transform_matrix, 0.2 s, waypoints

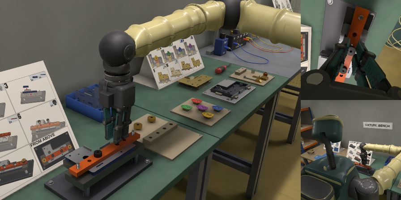R 664 99 132, -1 -1 -100, -100 7 1, 17. Camera 186 718 594, 47 -77 -42, -84 -54 5
matrix: -0.070 -0.997 -0.008 0.664 -0.998 0.070 -0.005 0.099 0.006 0.008 -1.000 0.132; gripper: 0.017

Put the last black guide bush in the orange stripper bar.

matrix: -0.070 -0.997 -0.008 0.664 -0.998 0.070 -0.005 0.099 0.006 0.008 -1.000 0.131; gripper: 0.000
